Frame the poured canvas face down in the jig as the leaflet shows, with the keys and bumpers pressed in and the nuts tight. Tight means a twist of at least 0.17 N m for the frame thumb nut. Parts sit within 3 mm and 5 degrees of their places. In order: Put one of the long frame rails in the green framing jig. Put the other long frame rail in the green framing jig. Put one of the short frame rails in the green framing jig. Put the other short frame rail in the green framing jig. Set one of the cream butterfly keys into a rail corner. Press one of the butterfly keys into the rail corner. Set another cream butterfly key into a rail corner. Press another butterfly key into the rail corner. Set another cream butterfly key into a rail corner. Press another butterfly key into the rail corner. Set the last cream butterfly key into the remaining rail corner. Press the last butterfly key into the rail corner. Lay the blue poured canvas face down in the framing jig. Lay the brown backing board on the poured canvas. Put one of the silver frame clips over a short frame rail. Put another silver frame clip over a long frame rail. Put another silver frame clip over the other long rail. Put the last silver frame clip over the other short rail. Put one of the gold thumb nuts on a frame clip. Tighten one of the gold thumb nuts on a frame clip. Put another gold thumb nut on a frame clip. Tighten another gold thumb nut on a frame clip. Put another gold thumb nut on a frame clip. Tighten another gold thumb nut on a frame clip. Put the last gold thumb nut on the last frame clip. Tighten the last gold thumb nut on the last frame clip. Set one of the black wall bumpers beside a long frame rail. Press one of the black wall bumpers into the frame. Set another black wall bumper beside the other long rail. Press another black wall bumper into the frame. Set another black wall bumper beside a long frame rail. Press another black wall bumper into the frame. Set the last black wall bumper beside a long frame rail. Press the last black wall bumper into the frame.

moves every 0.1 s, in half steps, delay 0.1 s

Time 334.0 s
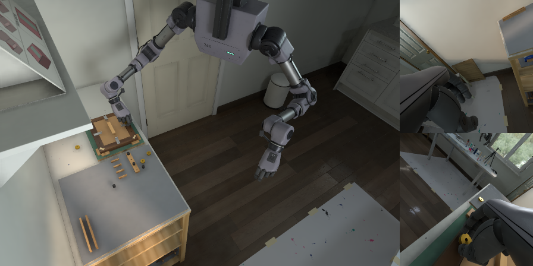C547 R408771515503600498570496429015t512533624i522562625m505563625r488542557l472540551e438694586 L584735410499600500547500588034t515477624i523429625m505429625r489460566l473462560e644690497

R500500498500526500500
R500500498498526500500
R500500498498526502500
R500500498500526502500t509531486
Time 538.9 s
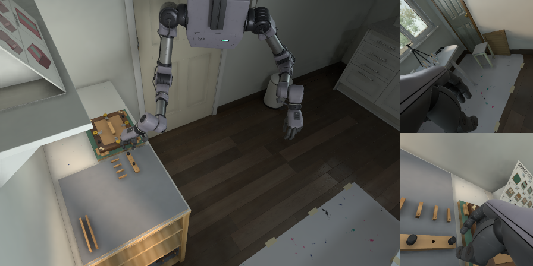C547 R421768464494600499400494497013t514527625i522566626m505544574r489540566l473538560e461712546 L629735475499600500496500600034t515477624i523429625m505429625r489460566l473462560e638690581

R491520491
R491530487
R493532489
R497526494
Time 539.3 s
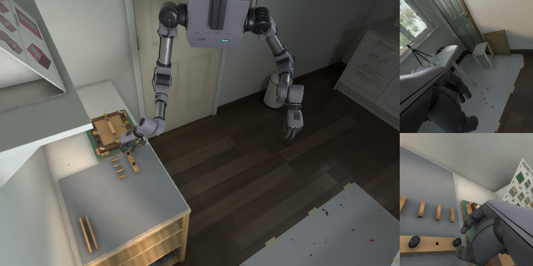C547 R420773462494600499400494497013t514527625i522566626m505544574r489540566l473538560e461712544 L629735475499600500496500600034t515477624i523429625m505429625r489460566l473462560e638690581

R500516498500498500500
R500508500
hold
hold
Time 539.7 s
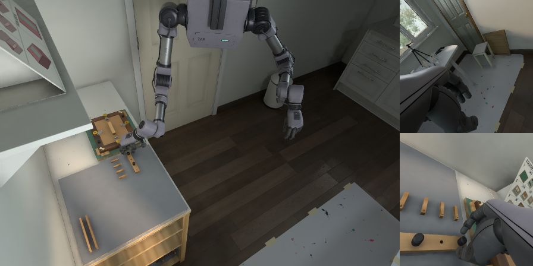C547 R419776462494600499400494496013t514527625i522566626m505544574r489540566l473538560e461712542 L629735475499600500496500600034t515477624i523429625m505429625r489460566l473462560e638690581

Rt501504500i500497500
R500500502t500508500i499494500
Ri499494500
Rt500507499i499493499
Rt500506499i499493499
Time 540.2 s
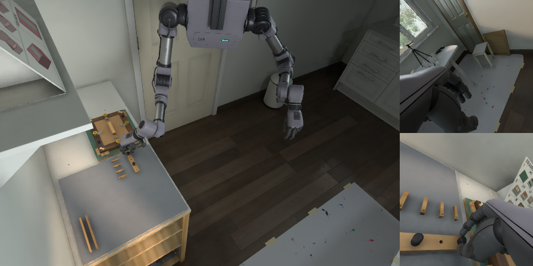C547 R419776462494600499400494496004t515533625i522561626m505544574r489540566l473538560e461712542 L629735475499600500496500600034t515477624i523429625m505429625r489460566l473462560e638690581

Rt501503499i500497499
Rt502507497i500493497m500500499r500500499l500500499
Rt502512496i499489496m500500497r500500497l500500497
Rt502513496i499488496
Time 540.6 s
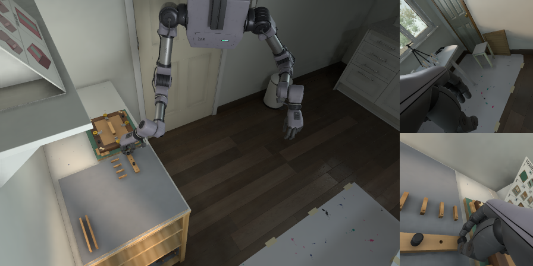C547 R419776462494600499400494496001t514535625i521558626m505544574r489540566l473538559e461712542 L629735475499600500496500600034t515477624i523429625m505429625r489460566l473462560e638690581

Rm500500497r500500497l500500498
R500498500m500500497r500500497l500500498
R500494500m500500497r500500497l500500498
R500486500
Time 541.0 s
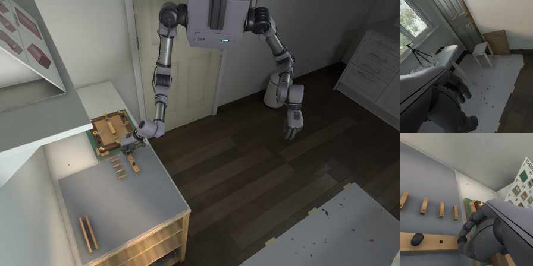C547 R419776462494600499400494496000t514536624i521558626m505544570r489540562l473538556e461712542 L629735475499600500496500600034t515477624i523429625m505429625r489460566l473462560e638690581

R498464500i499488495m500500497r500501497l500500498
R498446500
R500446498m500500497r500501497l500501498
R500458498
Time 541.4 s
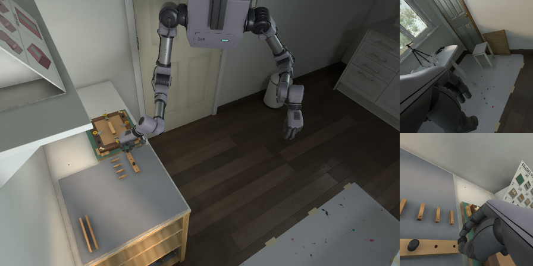C547 R419768462494600499400494496000t514536624i521558626m505544566r488541558l473538554e460712544 L629735475499600500496500600034t515477624i523429625m505429625r489460566l473462560e638690581

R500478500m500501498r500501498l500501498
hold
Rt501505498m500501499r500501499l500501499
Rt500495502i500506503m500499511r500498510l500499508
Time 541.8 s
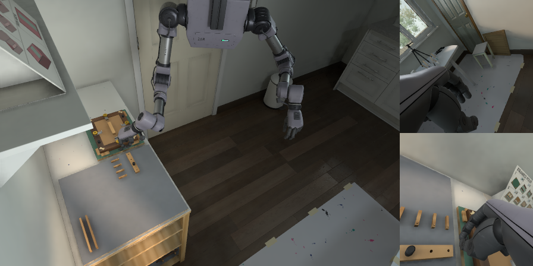C547 R419763462494600499400494496000t515542623i521551623m505545564r488542556l473539552e459712545 L629735475499600500496500600034t515477624i523429625m505429625r489460566l473462560e638690581

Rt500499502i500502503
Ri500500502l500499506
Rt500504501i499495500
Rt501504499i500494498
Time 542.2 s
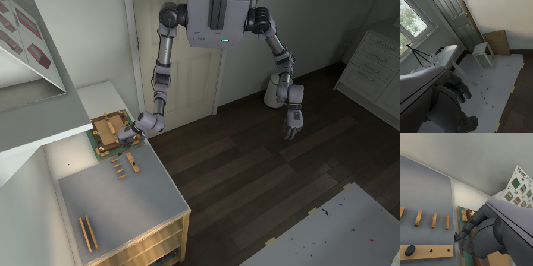C547 R419763462494600499400494496000t515540624i521554626m505543574r489540565l473538559e459712544 L629735475499600500496500600034t515477624i523429625m505429625r489460566l473462560e638690581

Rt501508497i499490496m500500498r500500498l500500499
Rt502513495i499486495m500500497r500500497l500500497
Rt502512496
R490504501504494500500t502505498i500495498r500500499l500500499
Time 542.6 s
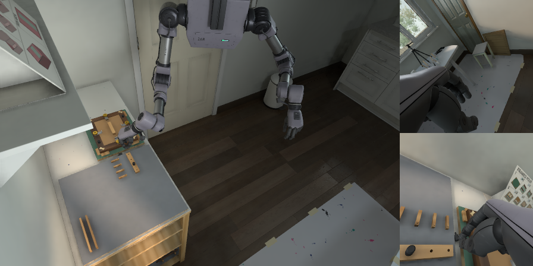C547 R419763462494600499400494496000t514542624i521550625m505544573r489540564l473538558e459712544 L629735475499600500496500600034t515477624i523429625m505429625r489460566l473462560e638690581

R476510504508484499500t501491500i501513502m500500501r500500502l500500502
R458528506514470499500t501480500i502520500m500500503r500500503l500500503
R449546509518460500500t501480501i502523501
R452546507514464501500t500487500i501512499
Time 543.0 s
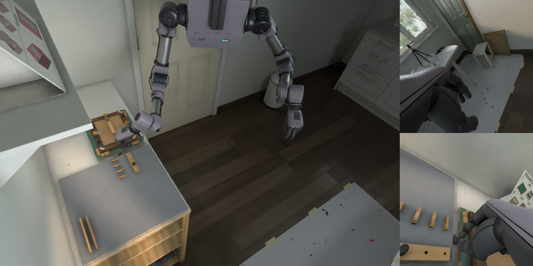C547 R414766463494600505402495483003t515534624i522560626m505544573r489540565l473538559e455711546 L629735475499600500496500600034t515477624i523429625m505429625r489460566l473462560e638690581

R468534505510476499500
R484518504504486500500
hold
hold
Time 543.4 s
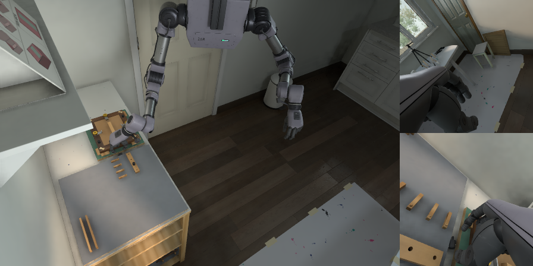C547 R407773464493599512407497464022t515521624i523572626m505544574r489540566l473538559e449710547 L629735475499600500496500600034t515477624i523429625m505429625r489460566l473462560e638690581

R500500500
R500502500
R500506500
R500512498500498500500
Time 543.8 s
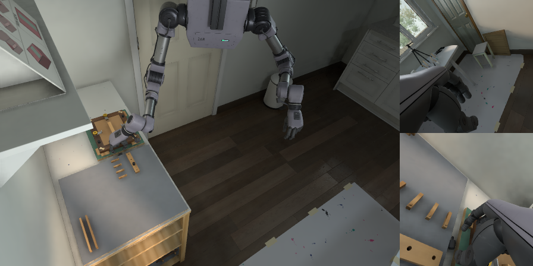C547 R407774465492599511407497463022t515521624i523572626m505544574r489540566l473538559e449710547 L629735475499600500496500600034t515477624i523429625m505429625r489460566l473462560e638690581

R500520498500494500500
R500526500500494500500
R500524500500496500500
R500520500
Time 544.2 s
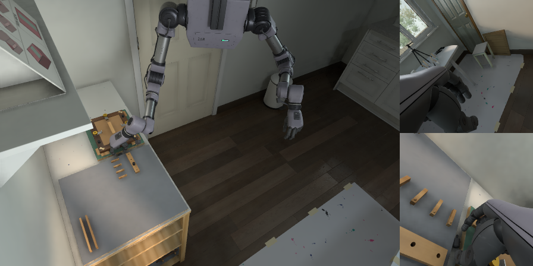C547 R407778464492599511408497460022t515521624i523572626m505544574r489540566l473538559e450710546 L629735475499600500496500600034t515477624i523429625m505429625r489460566l473462560e638690581

R500516500
R500510500
hold
hold
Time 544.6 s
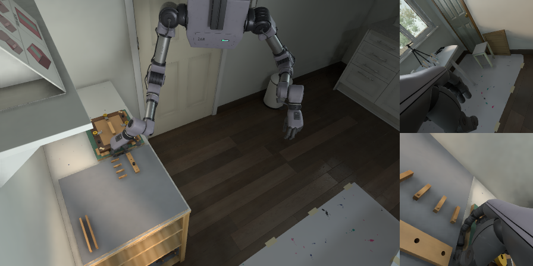C547 R407781464492599511408497460022t515521624i523572626m505544574r489540566l473538559e450710546 L629735475499600500496500600034t515477624i523429625m505429625r489460566l473462560e638690581

Rt501501500i500499500
Rt501505500i500496500
Rt500505500i499495500
Rt500504500i500495500
Rt500504500i500495500
Ri500495500
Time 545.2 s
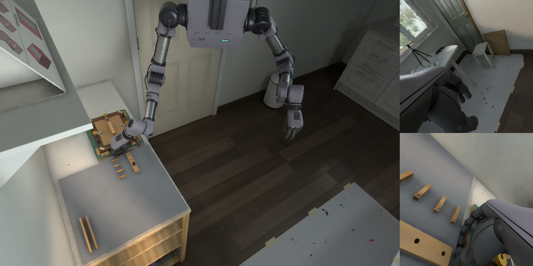C547 R407781464492599511408497460015t515525624i522567626m505544574r489540566l473538559e450711546 L629735475499600500496500600034t515477624i523429625m505429625r489460566l473462560e638690581

Rt500504500i500495500
Rt500501500i500499500
Rt501504499i500495498m500500498r500500499l500500499
Rt501507498i499493497m500500497r500500497l500500497
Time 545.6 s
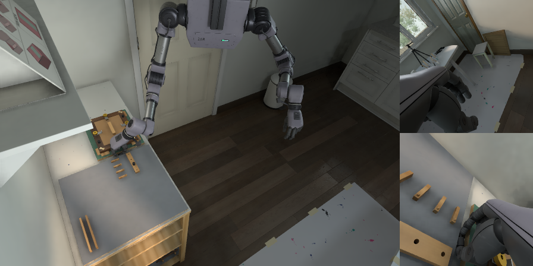C547 R407781464492599511408497460011t515528624i522564626m505544574r489540566l473538559e450710546 L629735475499600500496500600034t515477624i523429625m505429625r489460566l473462560e638690581

Rm500500497
Rt501505499i500495499m500500497r500500497l500500498
R500496500t501503500i500496500m500500497r500500497l500500498
R500488500m500500497r500501498
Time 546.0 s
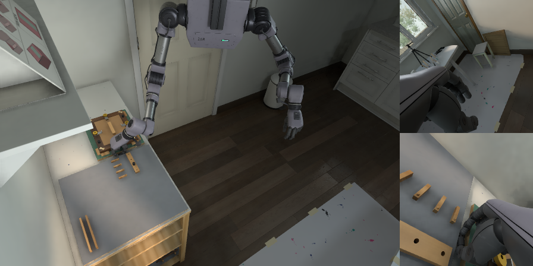C547 R407781464492599511408497460009t515529624i522563625m505544571r489540563l473538557e450711546 L629735475499600500496500600034t515477624i523429625m505429625r489460566l473462560e638690581

R500482500l500501498
R500474500t501504499i500496499l500501499
R500464502t500503499
R500456502
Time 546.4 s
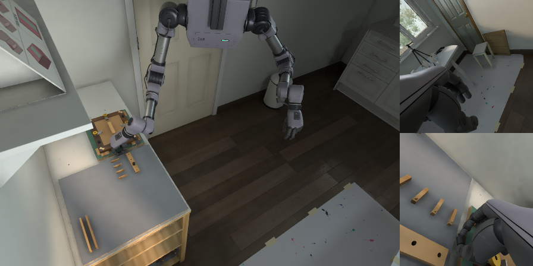C547 R407777464492599511408497460006t515531624i522560625m505544568r488541561l473539554e450711547 L629735475499600500496500600034t515477624i523429625m505429625r489460566l473462560e638690581

R500454500
R500462498t501503500
R500472500
R500486500
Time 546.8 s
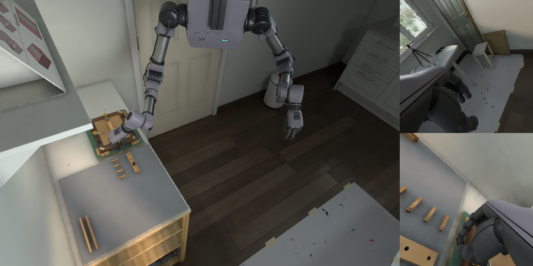C547 R407768464492599511408497460006t515531624i522559625m505544568r488541561l473539554e447710549 L629735475499600500496500600034t515477624i523429625m505429625r489460566l473462560e638690581

Rt500504499
hold
hold
R506500501498504500500
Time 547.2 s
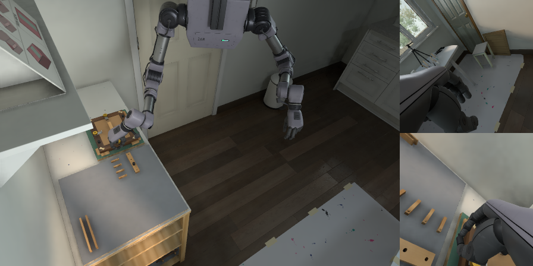C547 R407766464492599511408497460005t515531624i522560625m505544568r488541561l473539554e447710549 L629735475499600500496500600034t515477624i523429625m505429625r489460566l473462560e638690581

R516500502496512502500
R528500503492520503500
R541502504490526503500
R547500503488530503500
